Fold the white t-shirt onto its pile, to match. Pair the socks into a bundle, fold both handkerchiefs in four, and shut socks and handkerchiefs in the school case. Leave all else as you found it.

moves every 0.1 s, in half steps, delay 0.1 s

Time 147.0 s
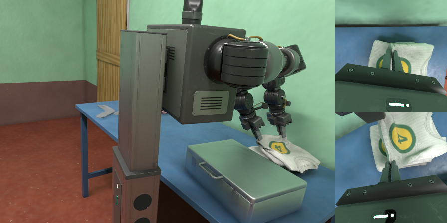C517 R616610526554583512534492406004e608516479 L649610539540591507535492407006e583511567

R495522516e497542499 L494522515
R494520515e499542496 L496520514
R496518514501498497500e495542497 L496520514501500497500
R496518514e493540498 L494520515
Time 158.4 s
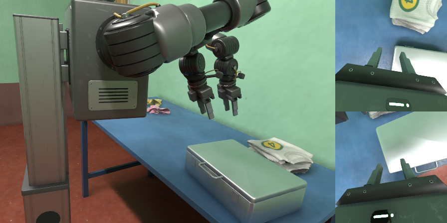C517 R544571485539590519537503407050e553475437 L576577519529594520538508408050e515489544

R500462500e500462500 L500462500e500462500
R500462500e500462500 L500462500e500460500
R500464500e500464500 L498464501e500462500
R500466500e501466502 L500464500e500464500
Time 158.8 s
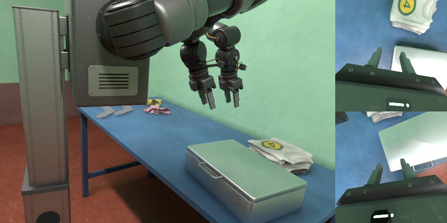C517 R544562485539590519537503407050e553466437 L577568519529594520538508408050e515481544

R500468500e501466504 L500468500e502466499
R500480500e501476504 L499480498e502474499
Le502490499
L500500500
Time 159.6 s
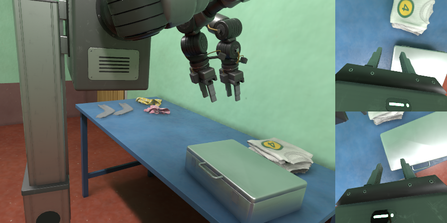C517 R544556485539590519537503407050e553459438 L576561519529594520538508408050e516473544

R510524465509524508494e516510484 L461510517494484500500
R510530461511528509500e519512481 L454512521492480501500
R508530461511528509500e521516480 L454512521492480501500
R508530460511528509500 L454512521491480499500
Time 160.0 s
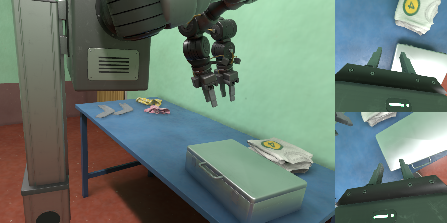C517 R546561479538591519522511403044e557462434 L569563523527595518548503412050e511475551

R506528460509528508496 L454512521493480498500e477502533
R505528463509528508500 L454512519494480500500e476498531
R503528465511526507500 L454510519492480501500e475498532
R503528465511526507500 L452512522492480501500e475506532
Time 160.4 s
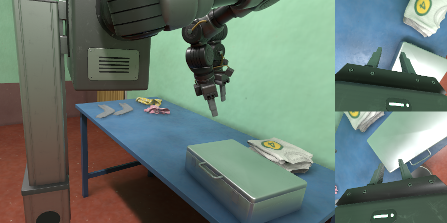C517 R547566471536591518503518402040e560466431 L560566527525595517559499419050e507475557

R501528466509528508496 L454512521492480503500
R500528468509528508500 L454514521492480503500
R498528469509526508500 L454512521494478500500
R496526470509526508500 L454512519494478500500
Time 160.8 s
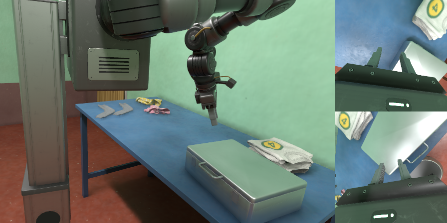C517 R548573463535592518479526406036e565473427 L549569532522596515572494431050e500477566

R495526472509526508497 L454512519494480500500
R495526472508526506507 L454512519494480502500
R494526475508526506500 L454512521492480503500
R492526475508526506500 L454512521492480503500
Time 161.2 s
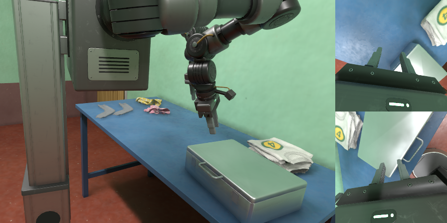C517 R547579457534593517460530413033e567478424 L539571536520597514582492443050e493480572

R489526474508526506500 L454514521494480500500
R489526474508524506500 L454514519494480500500
R489526474508524506497 L454512519494480502500
R490524476508526506500 L454512519494480502500
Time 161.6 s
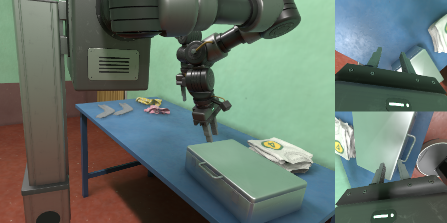C517 R545585452533593517444533424033e568485423 L530574541517598512589489457050e485482578

R488524477506526506500 L454512519494478502500
R488524477506524506500 L454512521494478502500
R486524475508524506500 L454512521494480502500
R484524478508524504500e497524509 L454512519494480502500e459504522
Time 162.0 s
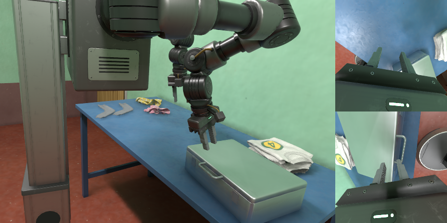C517 R543589448531594516431534437030e569489423 L521576545515598510595489470050e479484582

R482524478508524504503e494524515 L454512519494480502500
R481522481508522506500e492522509 L454512521496480501500
R481522481506522506495e496526506 L456512521496480501500
R491512490503514503500 L475506513
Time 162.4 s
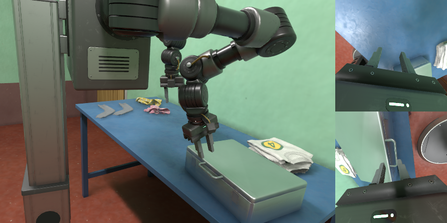C517 R539595443531594516419535452033e567495425 L511579549512599509598489485050e469486587

L491502503499496503500
R499500498
L502500499500500500500
hold
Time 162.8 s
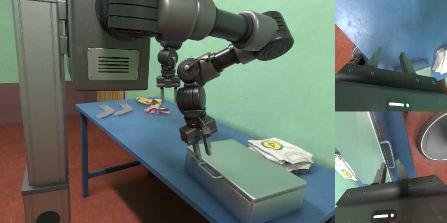C517 R538596442531594516416534458027e567497425 L508580551511599508599490491050e466487588

hold
hold
R502502499500500500503
R503508501
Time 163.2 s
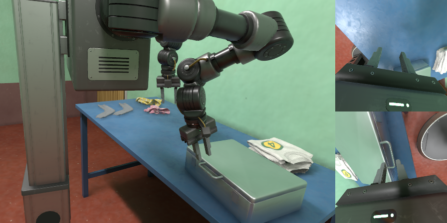C517 R537596442531594515416534457027e567496425 L508580551512599508599489490050e466487588

R503512501
R501512502500500500496
R501510502
R501510502500500500494
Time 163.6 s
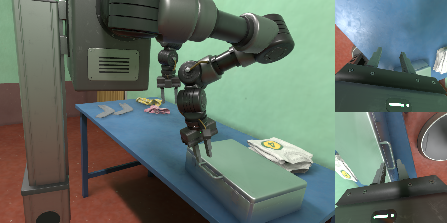C517 R538598442530594515416534458030e567499424 L508580551511599508599489490050e466487588

R503510501
R503512501
R503512501
R503512501
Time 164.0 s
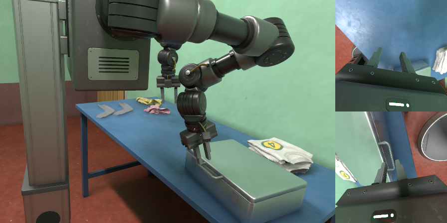C517 R538601443530594515416534457024e568501423 L508580551511599508599489490050e466487588

R501510502
R501510502
R501510502
R503512501
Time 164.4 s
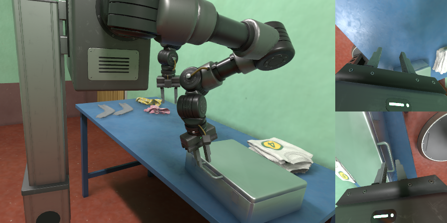C517 R539603443530594515416534458024e568503422 L508580551512599508599489490050e466487588

R503512501
R503510501
R503510501
R503510501
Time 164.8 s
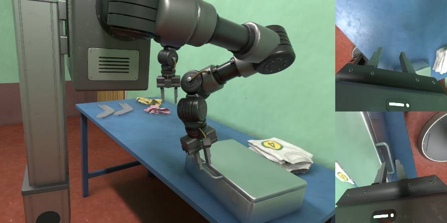C517 R539605443530594515416534457024e568505421 L508580551511599508599489490050e466487588

R503510501
R503510501
R503512501
R503512501
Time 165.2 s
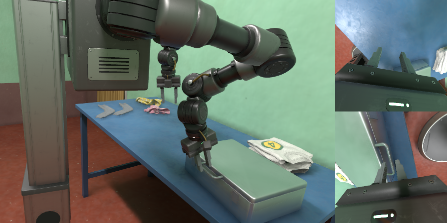C517 R540608444530594515416534458024e568507419 L508580551512599508599489490050e466487588

R503510503
R503510503e502516487
R503510501e503520482
R504510499e502520480
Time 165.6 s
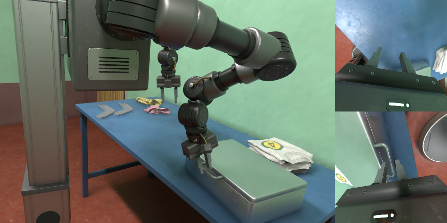C517 R540610444531594515416534458024e569510418 L508580551512599508599489490050e466487588

R504510501e501518483
R503512501
R505510503
R505508503
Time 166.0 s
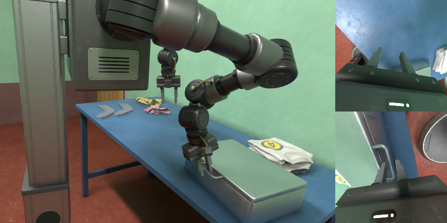C517 R541613444530594515416534458024e569514414 L508580551511599508599489490050e466487588

R503506501
hold
hold
hold
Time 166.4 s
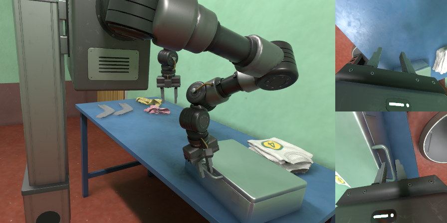C517 R542614445530594515416534458024e569515413 L508580551511599508599489490050e466487588

R499500498500498500496
hold
hold
R498500501502500499496
hold
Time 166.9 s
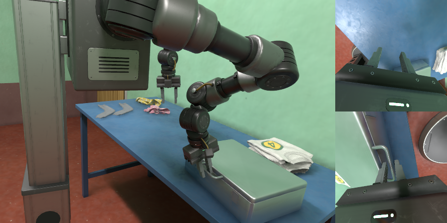C517 R542614445530594516417534457020e569515413 L508580551511599508599489490050e466487588

R500500500500500500496
hold
R500500500500500500497
hold
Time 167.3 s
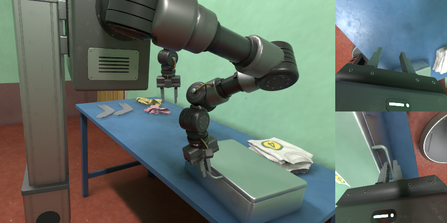C517 R542614445531594516417535457012e569515413 L508580551511599508599489490050e466487588

R499500498500500500497
hold
hold
R499496498 L499498498
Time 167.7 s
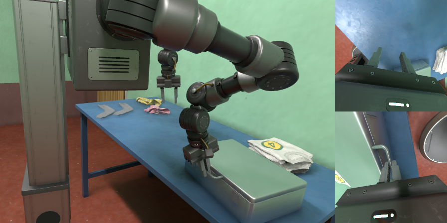C517 R542614445531594516417535457008e569515413 L508580551511599508599489490050e466487588

R499490498498502501500
R499488498
R499488498
R500488500
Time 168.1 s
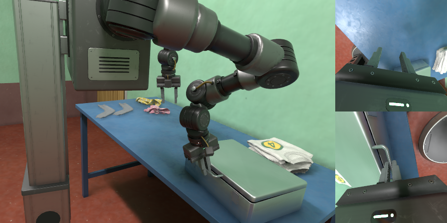C517 R542612445530594515416534457008e569513413 L508580551511599508599489490050e466487588

R500486500
R500486500
R500488500
R500488500
